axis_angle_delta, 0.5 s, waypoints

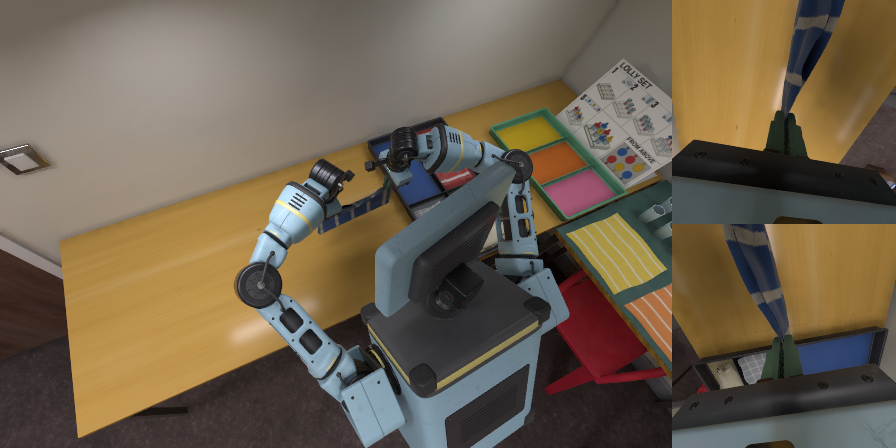R 541 -122 1029, 7 0 -100, 100 0 7, 3. L 540 106 1025, 7 -1 -100, -100 1 -7, 3. Base. Camera 83 347 1943, 39 -25 -89, -46 -88 4

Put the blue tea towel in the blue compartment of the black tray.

right position: 0.0 -0.1 0.0; rotation: 0.78 0.54 0.32 0.1; gripper: 0.3
left position: 0.0 -0.1 0.0; rotation: 0.75 0.55 0.36 0.1; gripper: 0.2
base: 0.9 -6.2 1.1
